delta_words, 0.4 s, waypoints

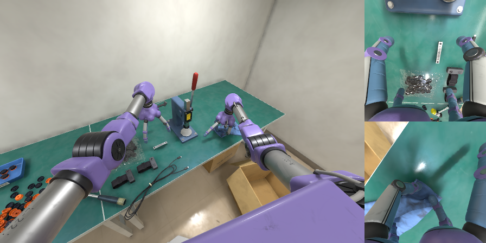R 282 764 685, -15 99 -8, -47 0 88, 32, tips 0 -26 179, 146 0 158, 0 27 179, -146 0 158. L -193 636 609, 0 100 0, 98 0 -19, 195, tips 0 110 179, 110 0 179, 0 -110 179, -110 0 179. Camera 784, 0 69 72, 100 0 0

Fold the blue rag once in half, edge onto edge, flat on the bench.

R left 5 down 5 away 12 cw 16 tipleft 1 open 1t500499500i501500500m500500501r503500502 L right 0 tipaway 0
